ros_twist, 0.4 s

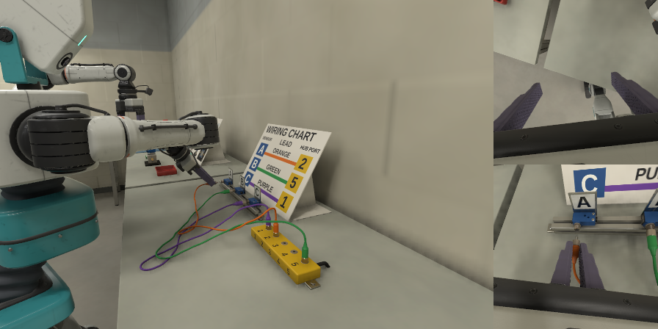R 612 25 50, 66 -12 -74, -45 -85 -26, 12. L 428 258 218, 0 0 -100, 0 -100 0, 128. Base. Camera -101 -761 363, 75 62 -23, 63 -77 -2

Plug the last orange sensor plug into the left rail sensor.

right_twist: {linear: {x: 0.006, y: 0.000, z: 0.000}, angular: {x: 0.00, y: 0.00, z: 0.00}}
right_gripper: {position: 0.000}
left_twist: {linear: {x: 0.000, y: 0.000, z: 0.000}, angular: {x: 0.00, y: 0.00, z: 0.00}}
left_gripper: {position: 0.128}
cmd_vel: {linear: {x: 0.000, y: 0.000}, angular: {z: 0.000}}
